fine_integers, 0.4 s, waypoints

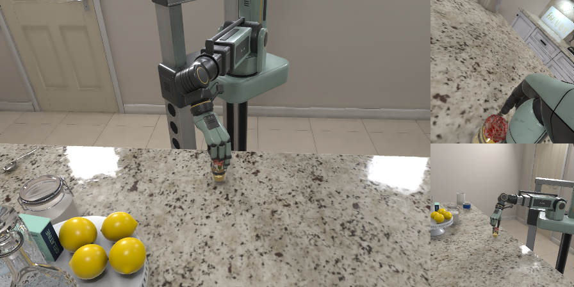R 393 -411 82, 0 0 -100, 98 -18 0, 33, tips 15 13 124, 15 80 126, 6 43 74, -10 40 66. Camera 965 -869 670, -64 50 -59, 63 77 -3
39315,-41072,8157,24107,20105,-18,3340,1486,1344,12449,1495,8035,12560,609,4334,7392,-1013,4007,6578

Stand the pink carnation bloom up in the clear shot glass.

37638,-40761,16466,24104,20106,-18,3334,1496,1339,12451,1499,7970,12560,610,4336,7404,-1013,4006,6591
